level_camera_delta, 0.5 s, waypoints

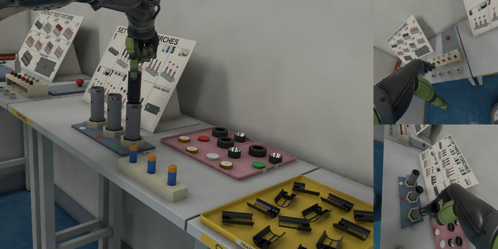R -117 219 1085, 0 100 1, -4 -1 100, 16, tips 16 25 124, 15 67 125, 7 45 63, -10 43 56, -22 42 51. L -674 240 1440, 1 100 0, -47 0 -88, 96, tips 15 12 123, 21 -106 124, 4 -106 125, -13 -107 122, -28 -104 102. Base. Camera 422, 2 31 95, 100 -7 0

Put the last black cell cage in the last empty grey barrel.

R501511501500500500485t500509498i501491498m500500501r500500501l500500500 L500500501500500501500
